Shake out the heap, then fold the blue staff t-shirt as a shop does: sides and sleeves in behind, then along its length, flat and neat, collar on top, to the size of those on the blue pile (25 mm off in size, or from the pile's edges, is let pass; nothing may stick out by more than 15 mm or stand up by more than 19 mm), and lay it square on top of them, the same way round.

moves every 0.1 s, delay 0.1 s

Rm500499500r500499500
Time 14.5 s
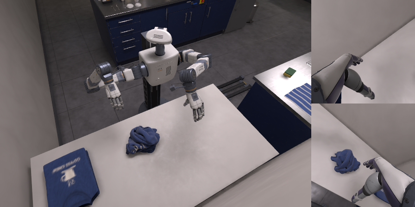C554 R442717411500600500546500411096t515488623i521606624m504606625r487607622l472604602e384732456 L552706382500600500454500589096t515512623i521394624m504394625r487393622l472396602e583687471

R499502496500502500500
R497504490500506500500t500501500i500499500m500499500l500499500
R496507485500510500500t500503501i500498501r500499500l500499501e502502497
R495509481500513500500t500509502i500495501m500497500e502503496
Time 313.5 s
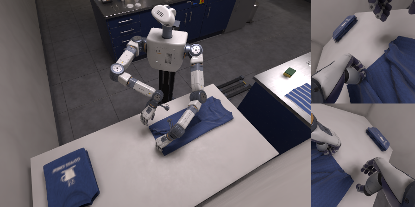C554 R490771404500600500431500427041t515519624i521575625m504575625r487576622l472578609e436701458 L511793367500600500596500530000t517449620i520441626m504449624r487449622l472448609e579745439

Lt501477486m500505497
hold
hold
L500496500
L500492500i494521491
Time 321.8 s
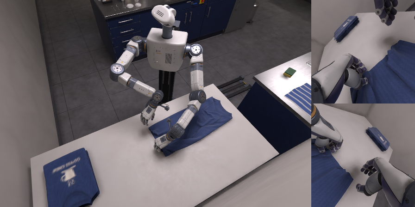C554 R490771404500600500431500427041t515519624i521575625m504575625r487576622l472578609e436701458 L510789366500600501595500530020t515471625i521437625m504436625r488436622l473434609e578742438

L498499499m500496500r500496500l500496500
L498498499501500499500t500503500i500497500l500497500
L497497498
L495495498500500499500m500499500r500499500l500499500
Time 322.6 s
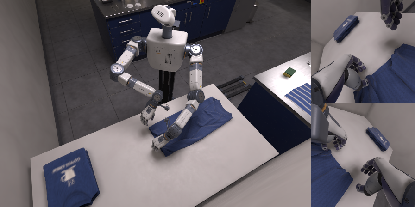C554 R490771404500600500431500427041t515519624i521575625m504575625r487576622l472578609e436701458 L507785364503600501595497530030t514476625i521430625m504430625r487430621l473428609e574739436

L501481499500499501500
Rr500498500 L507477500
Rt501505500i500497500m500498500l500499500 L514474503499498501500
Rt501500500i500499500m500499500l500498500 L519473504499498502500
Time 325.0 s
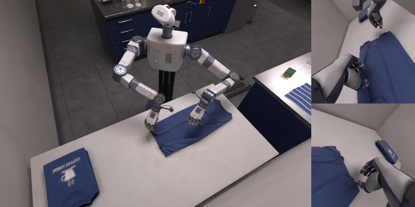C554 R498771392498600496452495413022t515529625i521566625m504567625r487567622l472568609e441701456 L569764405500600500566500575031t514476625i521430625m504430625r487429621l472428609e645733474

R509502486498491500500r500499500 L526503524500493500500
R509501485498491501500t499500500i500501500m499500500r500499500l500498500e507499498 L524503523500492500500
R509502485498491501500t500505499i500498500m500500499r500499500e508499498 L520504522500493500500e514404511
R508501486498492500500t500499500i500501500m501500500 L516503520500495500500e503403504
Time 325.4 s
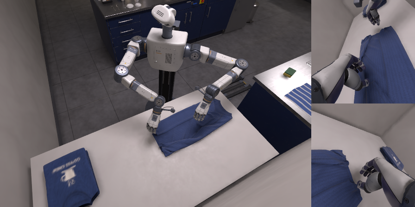C554 R501772386498600493463493407021t515529624i521565625m504565625r487565622l472567609e443702456 L579765414500600500558500582031t514476625i521430625m504430625r487429621l472428609e656714486

R508502485498493500500t501503499i500498500m500498500r500499500 L517504520501495500500
R509502483498492500500t500499500i500499500m500501500 L519504522500493500500
R512502481498491501500t500505499i500497500m499500500r500498500l500499500 L521506526500493500500
R514503480498491501500t500499500i500499500 L522507528500493501500
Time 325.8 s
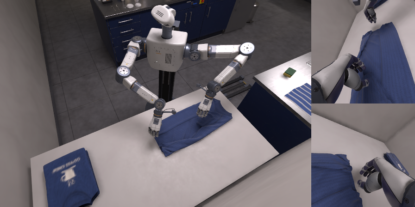C554 R504773381498600491472491404018t515532624i521564625m504564625r487564622l472566609e446703455 L585767422500600500552500585031t514476625i521430625m504430625r487429621l472428609e656681489

R514503479498491500500t500504499i500498499m500498500l500498500 L520507527501492501500
R514503478498491500500t500497501i499500500m501500500r500499500 L519508526501492500500
R514503476498491500500t500503500i500498500m501499500r500499500l501498500 L518509526500492499500
R515503476498491500500t500497501i500502501m500500501r500499500e519517499 L517509527500493499500
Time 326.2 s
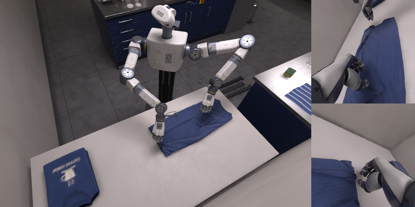C554 R511774371499599488487488402016t515532624i521562625m504564625r487562622l472564609e453706454 L594770434499600500541500591031t514476625i521430625m504430625r487429621l472428609e655673498

R513503480498492501500t501505499i500498500m500498500l500499500e516519501 L514508523500494500500
R506502488t500499500i501500500m499500500 L508505514
Rt500506499i500496499m500498499
Rt500499501i500499500m500499500
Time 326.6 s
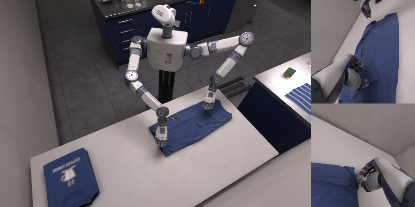C554 R515775364499599487495487401013t515534623i521561625m504563625r487561622l472563609e459712454 L598773442499600499535501594031t514476625i521430625m504430625r487429621l472428609e656672506

Rt500505498i500497499m500498499
Rt500497501i500501501m500498501 L500501500
R503504500 L500505500
R504509500501499499500e504510501 L500510500501501500500
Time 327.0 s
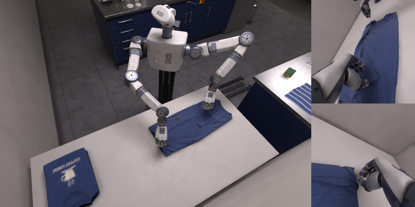C554 R515775364499599486495486401010t515536623i521560625m504561625r487561622l472563609e459712454 L598773442500600500535500594031t514476625i521430625m504430625r487429621l472428609e656672506

R506513500502499499500e507516502 L500515500
R505516499502500500500m500500499e510520503 L499519500500502499500
R504518500502500500500e510520503 L499520500
R503519500502500500500e510520504 L499521501500502500500
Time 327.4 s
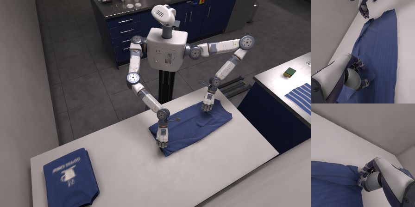C554 R517781364500599489496489401012t515533624i521560626m504560625r487561622l472563609e462717454 L598779442500600500537500593031t514476625i521430625m504430625r487429621l472428609e657677504

R501519500502500500500e509518505 L500522501
R500519500e509513503 L500521500
R500517499 L500518500
R501514500 L499515500
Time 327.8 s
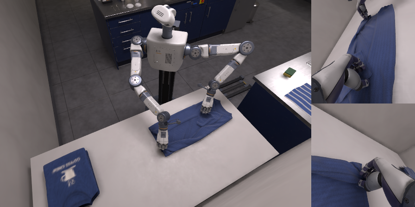C554 R518788364500600491496491400012t515533624i521560626m504560625r487561622l472563609e466724456 L598788442500600500538500592031t514476625i521430625m504430625r487429621l472428609e659684500

R500509500 L500510500
hold
hold
hold
hold
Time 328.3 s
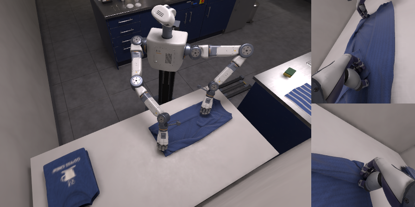C554 R518791364500600491496491400012t515533624i521560626m504560625r487561622l472563609e468726457 L598791442500600500538500592031t514476625i521430625m504430625r487429621l472428609e659687499

L500500500
R500501500t499499500
R500502500
R500503500
R500503500
R500503500
hold
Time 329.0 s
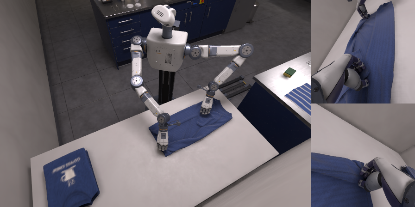C554 R518792364500600491496491401012t515533624i521560626m504560625r487561622l472563609e468726457 L598791442500600500538500592031t514476625i521430625m504430625r487429621l472428609e659687499

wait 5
Lt501497500i500501500m500501500r500506500l500506500
Lt501493498i500503499m500502499
Lt501498500i500501500m500501500r500505500l500505500
Lt500494499i500503500m500502500
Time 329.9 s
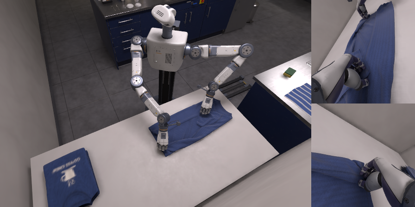C554 R518792364500600491496491400012t515533624i521560626m504560625r487561622l472563609e468726457 L598791442500600500538500592027t515473624i521431625m504431625r487434622l472432609e659687499

Lt501491498i500505499m500503499r500501500
Lt501488497i500507499m500504499r500501500l500501500
Lt501491497i500506498m500504499r500502500l500502500
Lt500494498i500504499r500502500l500502500
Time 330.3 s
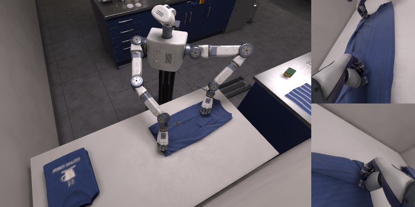C554 R518792364500600491496491400012t515533624i521560626m504560625r487561622l472563609e468726457 L598791442500600500538500592013t516464622i521436624m504434624r487436621l472434609e659687499

Rt500498501 Li500503500m500502500r500503500l500503500
Li500502500
Lt500498500i500502500m500502500
Lt500498500r500501500l500501500
Lt500498500i500502500m500502500r500501500l500501500
Lt500497500i500503499m500502500r500502500l500502500
hold
Lt500497499i500504499m500502499r500502500l500502500
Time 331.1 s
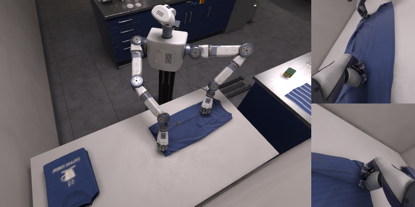C554 R518792364500600491496491400012t515533625i521560626m504560625r487561622l472563609e468726457 L598791442500600500538500592002t516457621i521441624m504439624r487441621l472439609e659687499

Lt500496499m500502500r500502500l500502500
hold
Lm500502500
Rt499498500 Lt500495499i500505499r500501500l500501500
Lm500503499
Lt500495498r500502500l500501500
Lt500494498i499506498m500503499l500502500
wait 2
Li500507498r500501500
hold
L500499500m500502500
L500495500
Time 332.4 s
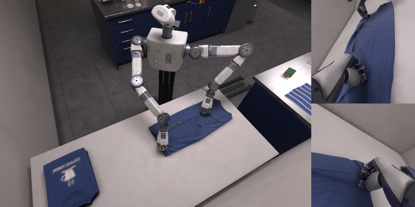C554 R518792364500600491496491400012t515533624i521560626m504560625r487561622l472563609e468726457 L598791442500600500538500592000t516457622i521441625m504443624r487446622l472444609e659687499

L500490500500501500500t500493498
L500487501500502500500i500507498r500501500l500501500
L501487502500502500500t500493497m500502499
L502489503500503500500t500493497i499508497
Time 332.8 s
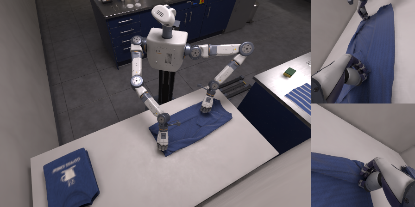C554 R518792364500600491496491400012t515533624i521560626m504560625r487561622l472563609e468726457 L598788442500600500539500592000t516456622i521441625m504444624r487446622l472444609e659684500

L503492504500503500500r500501500
Rt500498501 L505495506500504500500t500492497
L506496509500505500500
L508498511500505500500
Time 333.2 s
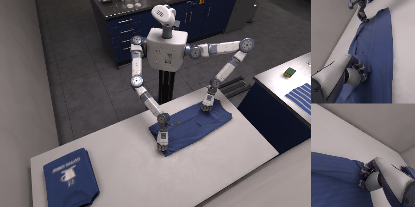C554 R518792364500600491496491400012t515533624i521560626m504560625r487561622l472563609e468726457 L599784444500600500543500590000t516457622i520441625m504444624r487447622l472445609e658679503

L508499511500505500500
L508502510501505500500
L507504510501505500500
L505506508500504500500
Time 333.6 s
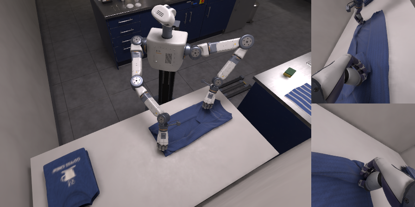C554 R518792364500600491496491401012t515533625i521560626m504560625r487561622l472563609e468726457 L602783449500600500550500587000t516456622i520441625m504444624r487448622l472445609e657675506

L504506507500503500500
Rt500498500
hold
hold
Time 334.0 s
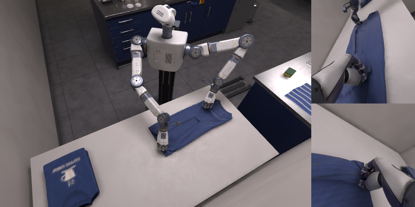C554 R518792364500600491496491401012t515533625i521560626m504560625r487561622l472563609e468726457 L604785452500600500554500584000t516456622i520441625m504444624r487448622l472445609e657676508

hold
Rt499498500
hold
R500501500 L500502500i500508498
R500496500 L500504500
R499492500 L500505501t500493498
R500488499 L500505501t500498499i500505498m500501500r500498500l500499500
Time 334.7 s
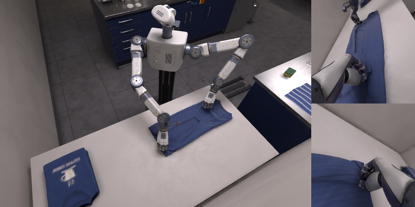C554 R518792364500600491496491400013t515533624i521560626m504560625r487561622l472563609e468726457 L604786452500600500553499585000t516457622i521442625m504444624r487448622l472445609e657676508

R500487500t500501500 L500505502t499506501i500501499m500497501r500494500l500495500
R500487500 L499504501499501500500t499509502i500499500m500496501r500493500l500494500
R499487501500501500500t501500500i500502499m500502500r500501500l500502500 L499503501t499512502i500494501m500494501r500492500l500493500
R498486503500504499500 Lt500508501r500494500l500494500
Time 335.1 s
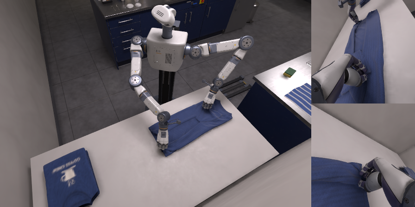C554 R518787364500600491496491401013t515532624i521560626m504560625r487561622l472563609e466724456 L604788452500600500554500584005t515462623i521442625m504442625r487443621l472441609e658678508

R497486507501507499500t500498500i500503500m500502500r500502500l500503500 L500501501t500507500i500494500m500494500r500493500l500493500
R494486511501508500500r500502500
R492486514501508500500t500498500i500502500m500502500r500503500l500502500 Lt500505500i500495500m500494500r500494500l500494500
R491487516501509500500t500498500 Li500496500
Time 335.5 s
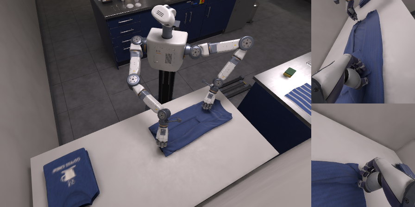C554 R516781367500600491488491401017t515531624i521563625m504563625r487563622l472566610e462722455 L604789452500600500554500584022t515471624i521435625m504435625r487434621l472433609e658679509

R491490517502509500500t500497500i500503500m500503500r500503500l500503500e486493500 Lt500504500i500496500m500497500r500497500l501496500
R491492519502511500500e488493500 L501498501m500498500
R491494520502512500500t500497500i500503500m500504500r500503500l500503500 L502494501t500503500i500498500m500498500r500498500l500498500
R490495522502513500500i500502500 L502490501
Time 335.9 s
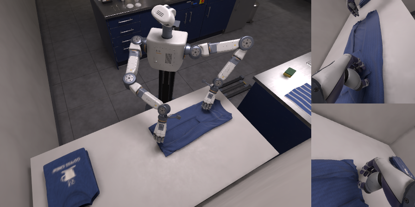C554 R512776374499600493475493403023t515528624i521566625m504566625r487567622l472569610e456719455 L604788452500600500554500584030t515476624i521430626m504431625r487430621l473428609e658679509

R489496523502513500500t500497500i500503500m500503500r500503500l500503500 L501488501t500502500i500498500m500498500r500498500l500498500
R489497523502513499500 L501487500
R490499522502513499500t500496500i500503500m500503500r500503500l500503500 L500485499t500502500i500498500m500498500r500498500l500498500
R490500522502512499500 L498483497
